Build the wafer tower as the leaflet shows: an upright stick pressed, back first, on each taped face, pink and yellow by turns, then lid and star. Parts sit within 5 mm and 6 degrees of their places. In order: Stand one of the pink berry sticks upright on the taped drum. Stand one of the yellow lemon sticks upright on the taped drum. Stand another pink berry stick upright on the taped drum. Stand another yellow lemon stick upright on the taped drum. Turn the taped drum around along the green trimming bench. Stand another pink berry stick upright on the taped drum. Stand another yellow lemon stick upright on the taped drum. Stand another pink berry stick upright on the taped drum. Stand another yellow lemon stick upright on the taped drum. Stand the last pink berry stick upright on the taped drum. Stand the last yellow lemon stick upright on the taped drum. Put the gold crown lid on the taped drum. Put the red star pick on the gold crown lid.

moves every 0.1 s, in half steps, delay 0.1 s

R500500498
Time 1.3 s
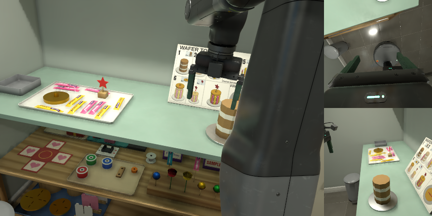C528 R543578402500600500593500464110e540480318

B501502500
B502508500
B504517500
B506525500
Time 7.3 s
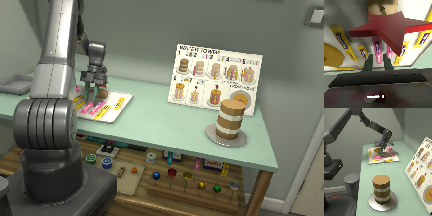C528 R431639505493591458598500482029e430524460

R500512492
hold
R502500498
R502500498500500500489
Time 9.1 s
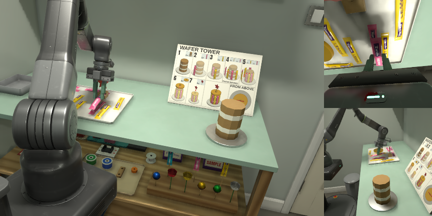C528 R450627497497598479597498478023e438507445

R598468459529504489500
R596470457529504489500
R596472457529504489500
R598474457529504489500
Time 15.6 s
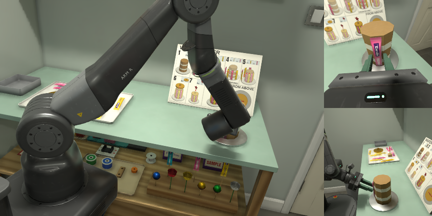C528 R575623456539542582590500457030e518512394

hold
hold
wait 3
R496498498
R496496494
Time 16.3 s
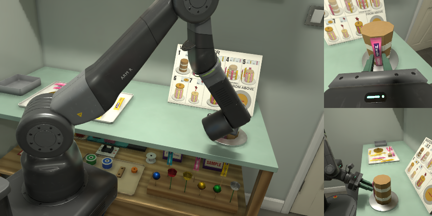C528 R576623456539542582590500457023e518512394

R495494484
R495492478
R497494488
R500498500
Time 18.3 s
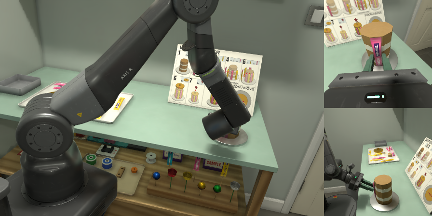C528 R577623457540541582590500456023e519512394

R498506504498500500515
R498506504498500500507
hold
R498506504498500502500
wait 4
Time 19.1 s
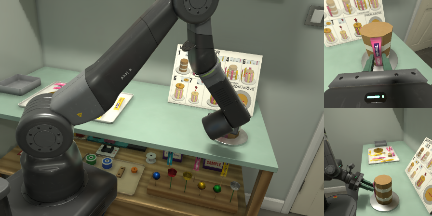C528 R577623457541541582590500456023e519512395

hold
hold
hold
hold
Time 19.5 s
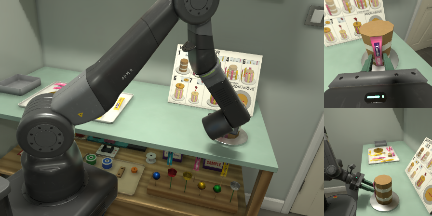C528 R577624458540542581590500456030e519512395

hold
R496496494
R493494488
R489492479
R483488473
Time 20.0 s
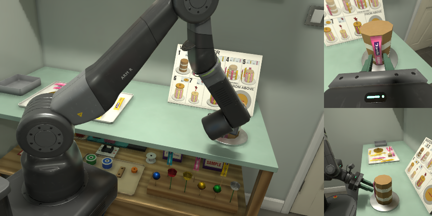C528 R576623455540542581590500456030e518511393

R471482471502498508500
R453476474503496518500
R435476485503494524500
R420480500501488528500
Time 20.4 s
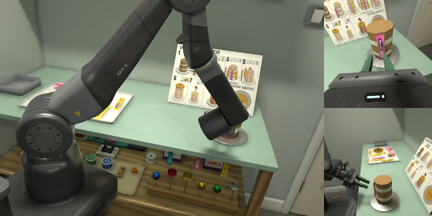C528 R564618450531545584590514459030e512505390

R413486516499484530500
R409490528498482532500
R411492530494480532500
R415494528491478530500
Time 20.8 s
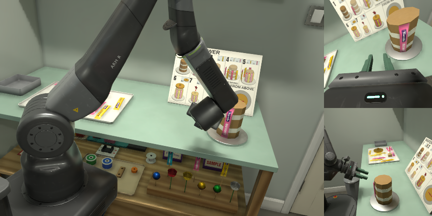C528 R547617455511552585590532469030e504500394

R415496528489478529500
R415500530487478527500
R416500534483478525500
R418500534481478523500
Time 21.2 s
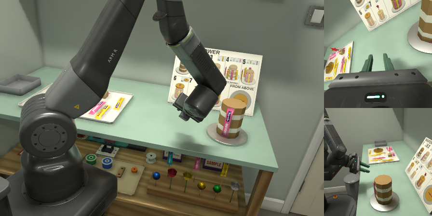C528 R529616462486560579585548479030e497497400

R418500534479478521500
R421500532477478519500
R425502532475478517500
R427504529475478515500
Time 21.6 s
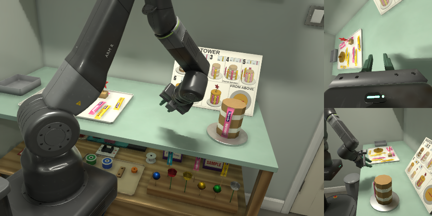C528 R512617469464569563581557484030e490496409

R427506529473478511500
R429508529470480507500
R427508531470480503500
R427508531470480501500
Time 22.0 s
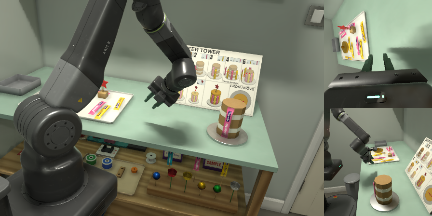C528 R496619476451578540580558484030e482496418

R429506531468482498500
R431504529468484494500
R431506529470484491500
R431508529469484487500
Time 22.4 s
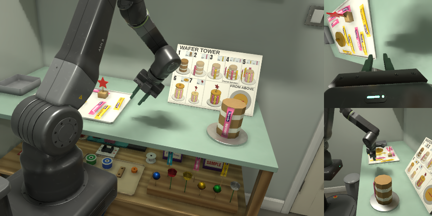C528 R479621484452587510585549481030e471498428

R431510529471486483500
R429512527471488479500
R429512527475490477500
R431510529477492475500
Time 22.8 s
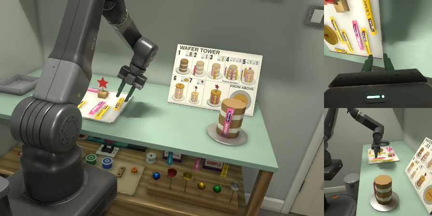C528 R466623489465593489592533480030e458501437

R437512531479494471500
R443516533482494469500
R449518528487496471500
R457518524489498475500
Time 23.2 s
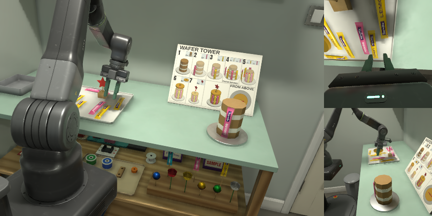C528 R453627497487596475598508481030e444507445

R471518515491498478500
R484518507493500484500
R494512500496500492500
R498506498498500496500
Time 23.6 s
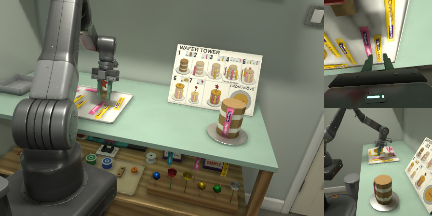C528 R448630499499595469598495481030e438511450

hold
hold
hold
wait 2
R504498496
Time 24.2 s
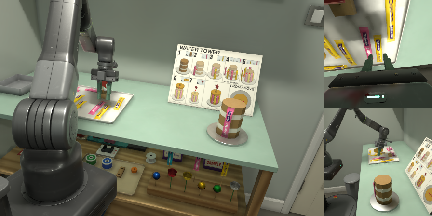C528 R448631499500595468598494481030e437512450

hold
hold
hold
R506522492
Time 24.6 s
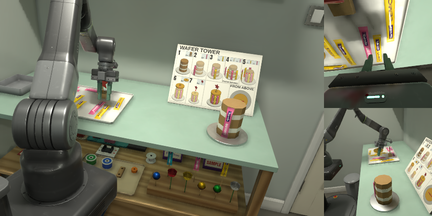C528 R448631499500595468598494481030e437512450

R509544486
R507546484
R503534484
R503520488
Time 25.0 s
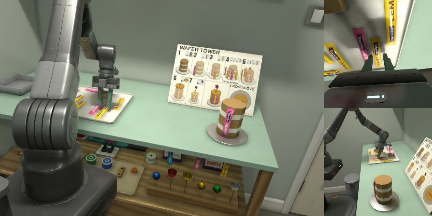C528 R450640496500595468598494481030e438515454

R502512492
R502506496
hold
hold
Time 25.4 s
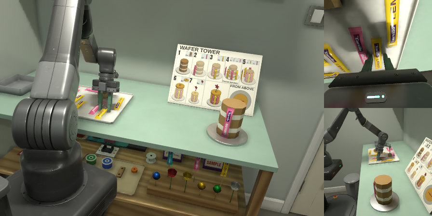C528 R450642495500595468598494481030e438516454

R500496498502500500488
hold
R500498498500500500500
hold
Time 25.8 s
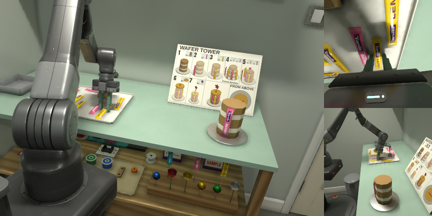C528 R450642495500595469598494481024e438515454

hold
hold
R506482498504500500500
R514468495508502502500
R522462491514506505500
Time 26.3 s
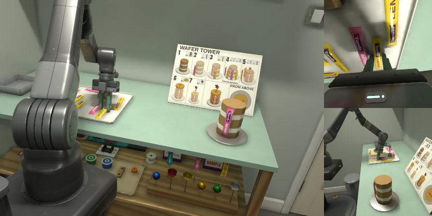C528 R451639495500596471598494481024e439512451

R530464491520508507500
R539466488526512507500
R551470486530516505500
R559472481532518502500
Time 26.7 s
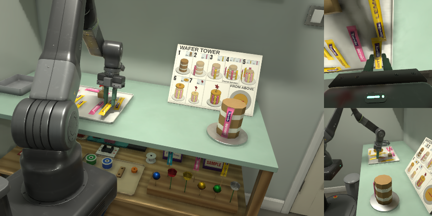C528 R458632493493599487596503473024e446502441

R563474479532518502500
R565476477530520501500
R569480477530522499500
R571482477530522495500
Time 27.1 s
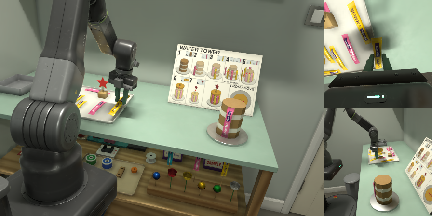C528 R472627489492599512591512461023e453495429

R573484474530522493500
R575484474530522491500
R579484474527522489500
R579484472525522487500
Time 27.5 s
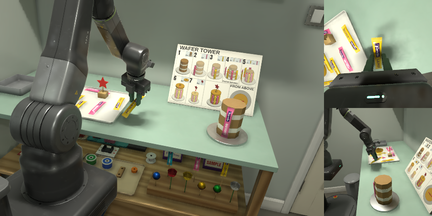C528 R491623483503593537584518448023e459491420

R577484472525522485500
R579486472523524483500
R583488474523524481500
R583490474523524479500
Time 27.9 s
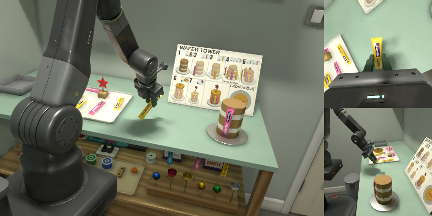C528 R506620478519585550577519439023e464490416

R583492470519524477500
R583494468517524477500
R584498466515524475500
R588498466513524473500
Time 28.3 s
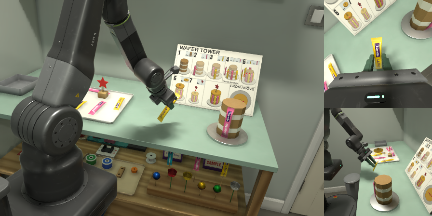C528 R525618472542572556568517428023e470492417

R590496466513524473500
R589496470511524471500
R585498472509524470500
R581502472507522472500
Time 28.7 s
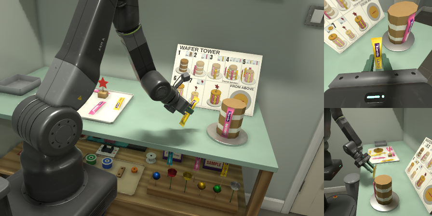C528 R544618465565556552557511418023e480498422

R577506474507522472500
R567510483505520474500
R556514489503518476500
R546516496501514480500
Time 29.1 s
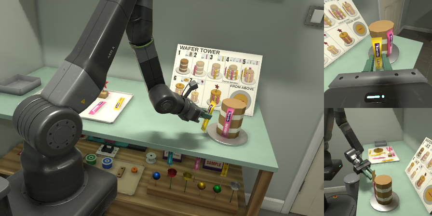C528 R561619461582539543545504411023e490507430

R538516502499510484500
R526510505
R516504505
R508500504
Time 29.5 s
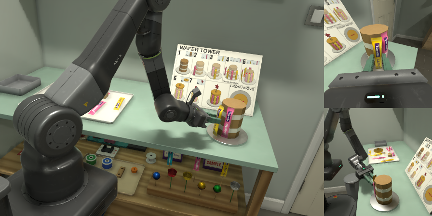C528 R569622461587531537539500408023e495513433

R502500502
R500500500
hold
hold
R498496502498498498500
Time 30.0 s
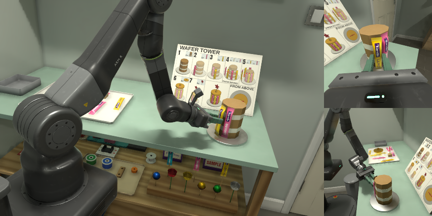C528 R570623461587531538540500408023e495514433

R498494506496498496500
R500494504
R502498502500500498500
hold
